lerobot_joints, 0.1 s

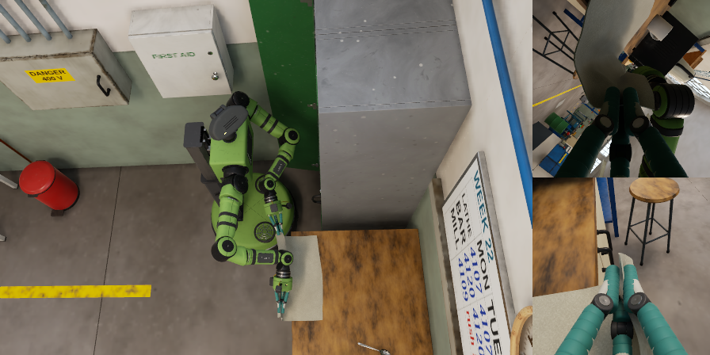R joints 39 105 -71 109 26 -88 -84, 259 -727 79, -9 -92 -37, -89 -9 44, 4. L joints 58 -18 -96 99 4 -49 35, 254 -377 78, 24 -92 -31, 91 10 41, 5. Torso joints 691. Camera 445 -985 2159, -11 39 -91, 99 1 -12
{"right_j1.pos": 39.4, "right_j2.pos": 104.9, "right_j3.pos": -71.4, "right_j4.pos": 109.2, "right_j5.pos": 25.9, "right_j6.pos": -87.6, "right_j7.pos": -84.0, "right_grip.pos": 4, "left_j1.pos": 58.4, "left_j2.pos": -18.3, "left_j3.pos": -96.3, "left_j4.pos": 99.4, "left_j5.pos": 4.1, "left_j6.pos": -49.0, "left_j7.pos": 34.8, "left_grip.pos": 5, "t1.pos": 690.9}

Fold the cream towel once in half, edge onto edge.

{"right_j1.pos": 37.9, "right_j2.pos": 100.5, "right_j3.pos": -68.1, "right_j4.pos": 105.4, "right_j5.pos": 25.5, "right_j6.pos": -89.0, "right_j7.pos": -96.7, "right_grip.pos": 0, "left_j1.pos": 54.5, "left_j2.pos": -16.9, "left_j3.pos": -93.4, "left_j4.pos": 96.9, "left_j5.pos": 5.2, "left_j6.pos": -46.0, "left_j7.pos": 38.7, "left_grip.pos": 0, "t1.pos": 690.8}
